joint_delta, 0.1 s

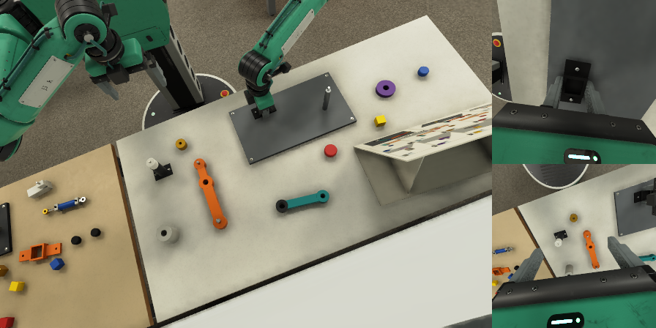R joints 95 4 -63 102 102 -115 103, 418 74 318, 0 0 -100, 0 100 0, 110. L joints 87 79 -103 132 78 -79 -28, 394 358 25, 0 0 -100, 99 12 0, 37. Torso joints 562. Camera 899 310 891, -36 -5 -93, 23 96 -14

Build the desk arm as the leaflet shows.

L500500500501500500500514
